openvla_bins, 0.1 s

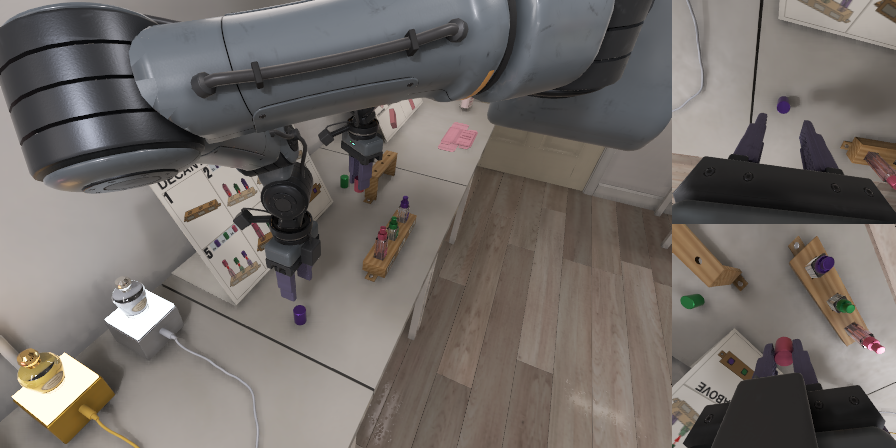R 57 -105 905, -1 77 64, 55 54 -64, 25. L -73 109 693, 0 77 64, 46 -57 68, 46. Camera 1440, 0 -77 -64

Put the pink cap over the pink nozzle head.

133 135 115 128 130 130 49 128 128 128 128 128 128 124
